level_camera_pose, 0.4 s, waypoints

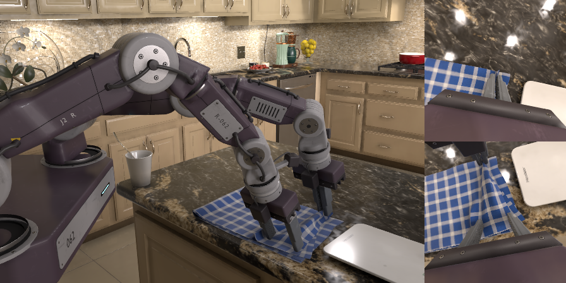R 145 460 788, 31 90 29, 69 0 -72, 63. L 266 448 904, 25 94 24, 69 0 -72, 5. Camera 480, -1 28 96, 100 3 0
R536615447531590529569500428063 L566612476525594524569500428005

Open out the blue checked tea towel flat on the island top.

R536614447530591529569500428064 L567612476525594524569500428007
